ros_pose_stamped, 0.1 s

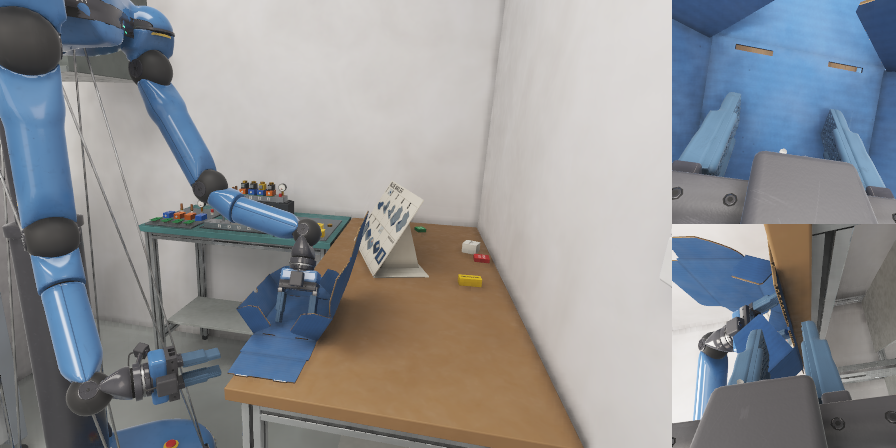R 401 -217 3, 83 55 0, 0 0 -100, 31. L 539 -36 20, -5 -49 -87, -100 10 0, 70. Base. Camera 706 -944 507, -8 96 -25, 100 9 3
right_pose: {position: {x: 0.4005, y: -0.2173, z: 0.0035}, orientation: {x: -0.623, y: 0.335, z: -0.334, w: 0.623}}
right_gripper: {position: 0.0306}
left_pose: {position: {x: 0.5388, y: -0.0365, z: 0.0202}, orientation: {x: 0.649, y: -0.716, z: 0.173, w: 0.189}}
left_gripper: {position: 0.0703}
base: {forward: 0.0000, left: 0.0000, turn_left: 0.000}

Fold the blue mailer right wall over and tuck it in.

right_pose: {position: {x: 0.4009, y: -0.2173, z: 0.0032}, orientation: {x: -0.624, y: 0.335, z: -0.333, w: 0.623}}
left_pose: {position: {x: 0.5353, y: -0.0364, z: 0.0159}, orientation: {x: 0.649, y: -0.716, z: 0.173, w: 0.189}}
base: {forward: -0.0002, left: -0.0001, turn_left: 0.000}
